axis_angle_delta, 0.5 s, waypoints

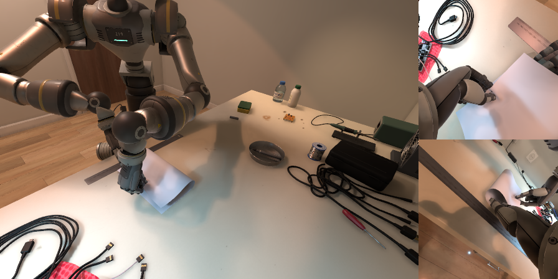R 533 31 737, -5 -5 -100, 71 70 -7, 25, tips 46 87 62, 22 121 81, 4 129 86, -15 122 82, -34 103 71. L 695 120 766, -38 38 -84, -59 60 54, 0, tips 13 -33 105, 21 -45 105, 5 -45 105, -8 -34 54, -18 -33 49. Camera 1106 242 1202, -82 13 -56, 10 99 7

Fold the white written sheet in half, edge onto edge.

right position: -0.2 -0.2 -0.6; rotation: -0.65 0.76 -0.05 2.1; gripper: 1.0; thumb: 0.0 0.0 0.0; index: 0.0 0.0 0.0; middle: 0.0 -1.5 1.3; ring: 0.0 0.0 0.0; little: 0.0 0.0 0.0
left position: 0.5 -0.4 -1.1; rotation: -0.71 -0.71 0.00 21.6; gripper: 0.9; thumb: 0.0 0.6 -0.1; index: -0.1 -0.6 0.0; middle: 0.0 -0.6 0.0; ring: 0.0 0.0 0.1; little: 0.0 0.0 0.1
